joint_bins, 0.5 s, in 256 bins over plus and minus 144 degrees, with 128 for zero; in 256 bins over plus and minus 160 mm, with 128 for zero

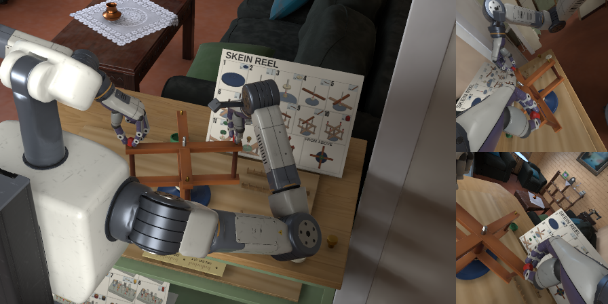R joints 51 37 -27 109 61 -93 6, 557 -180 940, 1 1 -100, 79 61 2, 9, tips 16 34 124, 24 59 126, 6 59 125, -10 43 56, -22 42 51. L joints 118 46 -115 126 97 -37 11, 422 53 935, 0 -3 -100, -39 92 -3, 9, tips 16 -33 124, 24 -56 125, 7 -59 125, -10 -43 56, -22 -42 51. Torso joints 592. Base. Camera -631 -614 1928, 72 28 -64, 40 -92 6

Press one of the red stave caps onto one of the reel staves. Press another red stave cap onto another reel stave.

127 128 128 128 127 129 128 0 128 128 128 128 128 128 128 128 128 128 128 128 128 128 128 127 128 127 128 126 129 129 0 128 128 128 128 128 128 128 128 128 128 128 128 128 128 128 128 128 128 128
